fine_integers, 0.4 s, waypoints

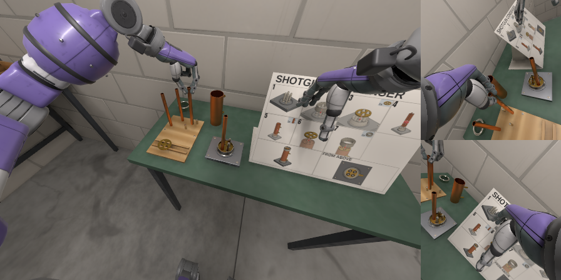R 487 -131 232, 0 0 -100, 97 26 0, 96, tips 15 -12 123, 21 106 124, 4 106 125, -13 107 122. L 551 215 210, 4 -4 -100, -70 71 -5, 3, tips 15 -38 124, 24 -56 125, 6 -56 125, -10 -41 58. Head 17 50. Camera 172 23 450, 62 19 -76, 29 -96 0
48683,-13125,23211,-19073,-24945,21,9600,1497,-1198,12309,2110,10565,12424,397,10619,12530,-1252,10670,12162,55119,21480,20989,-11917,28853,-793,261,1522,-3825,12393,2400,-5588,12540,575,-5584,12484,-1004,-4120,5820,2988,8667

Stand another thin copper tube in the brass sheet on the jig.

48682,-13086,23200,-19069,-24944,13,9600,1493,-1193,12310,2112,10562,12425,393,10616,12531,-1256,10666,12164,53082,11897,23132,-11925,28821,-884,0,1713,-5395,11803,2179,-4658,12174,561,-4895,12172,-1004,-4205,5644,2989,8665
